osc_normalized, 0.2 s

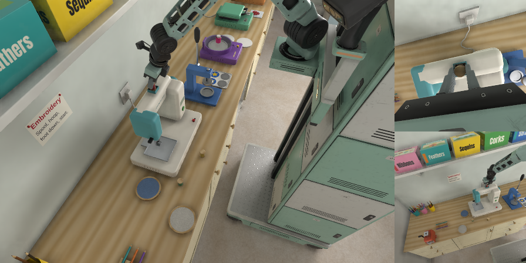R 733 200 301, 34 0 -94, 0 -100 0, 25. Camera 313 839 966, 20 -57 -80, -94 -34 0

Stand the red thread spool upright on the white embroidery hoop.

[-0.001, -0.001, 0.048, 0.000, 0.000, 0.000, 0.59]
